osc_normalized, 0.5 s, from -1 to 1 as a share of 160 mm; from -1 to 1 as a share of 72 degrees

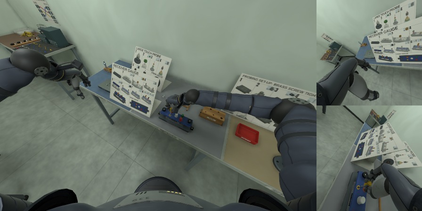R 553 -83 135, 6 -3 -100, 71 70 3, 6, tips 15 36 124, 24 54 125, 6 60 125, -10 43 56, -22 42 51. L 518 360 333, 0 0 -100, -99 -17 0, 73, tips 15 -3 125, 24 -91 126, 6 -91 126, -10 -40 66, -21 -39 59. Base. Head 0 50. Camera 127 0 680, 64 0 -77, 0 -100 0

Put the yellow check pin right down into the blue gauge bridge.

[-0.001, 0.000, -0.061, 0.000, 0.000, 0.000, 1.00, 0.000, 0.000, 0.000, 0.000, 0.000, 0.000, 0.000, 0.000, 0.000, 0.000, 0.000, 0.000, 0.000, 0.000, 0.000, 0.000, 0.000, 0.000, 0.000, 0.000, 0.000, -0.53, 0.000, 0.000, 0.000, 0.000, 0.000, 0.000, 0.000, 0.000, 0.000, 0.000, 0.000, 0.000, 0.000, 0.000, 0.000, 0.000, 0.000, 0.000, 0.000, 0.000]
